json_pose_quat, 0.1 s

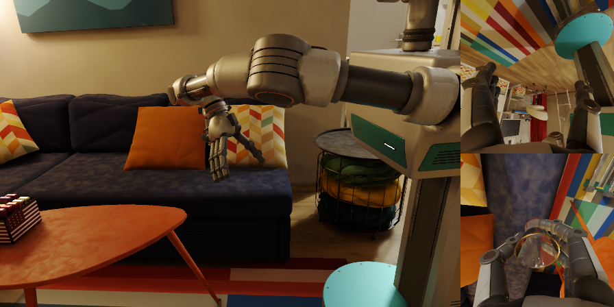R 548 -633 702, 0 0 -100, -13 99 0, 34, tips 0 -28 145, 23 11 144, 0 23 147, -23 14 145. L 482 -6 796, -33 42 -85, -78 -62 0, 126, tips 0 76 145, 23 -74 147, 0 -74 147, -23 -74 147. Base. Camera 555 729 1109, -6 -93 -35, -100 8 -5
{"right": {"position": [0.548, -0.633, 0.702], "rotation": [0.000, -0.065, 0.998, -0.001], "gripper": 0.034, "thumb": [0.000, -0.028, 0.145], "index": [0.023, 0.011, 0.144], "middle": [0.000, 0.023, 0.147], "ring": [-0.023, 0.014, 0.145]}, "left": {"position": [0.482, -0.006, 0.796], "rotation": [0.120, -0.865, 0.417, 0.251], "gripper": 0.126, "thumb": [0.000, 0.076, 0.145], "index": [0.023, -0.074, 0.147], "middle": [0.000, -0.074, 0.147], "ring": [-0.023, -0.074, 0.147]}, "base": [0.000, 0.000, 0.000]}

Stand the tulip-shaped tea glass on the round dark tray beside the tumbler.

{"right": {"position": [0.548, -0.632, 0.703], "gripper": 0.019, "thumb": [0.000, -0.014, 0.141], "index": [0.023, 0.010, 0.144], "middle": [0.000, 0.006, 0.142], "ring": [-0.023, 0.010, 0.144]}, "left": {"position": [0.481, -0.005, 0.796], "rotation": [0.119, -0.866, 0.417, 0.250]}, "base": [-0.062, 0.010, -0.125]}
